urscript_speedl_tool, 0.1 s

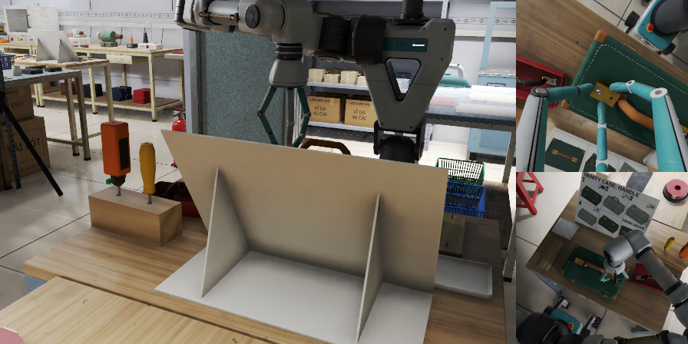R 68 302 1057, 0 100 0, 91 0 -42, 29, tips 0 -21 198, 19 11 199, -17 10 199. Camera 1222, 0 32 95, 100 -1 0

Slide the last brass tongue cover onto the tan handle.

speedl(in_tool([0.005, 0.010, -0.002, -0.08, 0.05, -0.01]), a=5)
rq_move(235)
set_thumb([0.000, 0.000, 0.000])
set_index([0.000, 0.000, 0.000])
set_middle([0.000, 0.000, 0.000])
